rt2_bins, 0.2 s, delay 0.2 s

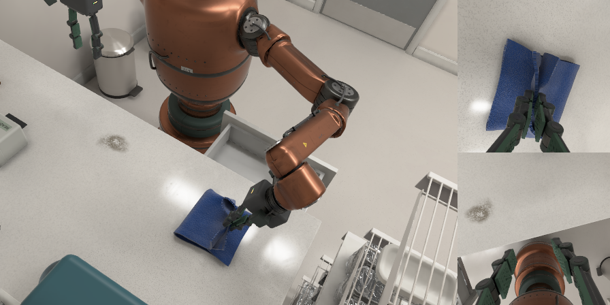R 493 -102 1132, 8 0 -100, 0 -100 0, 58. L 660 494 987, 13 -41 -90, 5 -90 42, 6. Camera 1089 606 1873, -56 -21 -80, -50 85 13

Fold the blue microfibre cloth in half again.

0 128 128 128 128 128 128 147 128 129 126 128 128 128 254
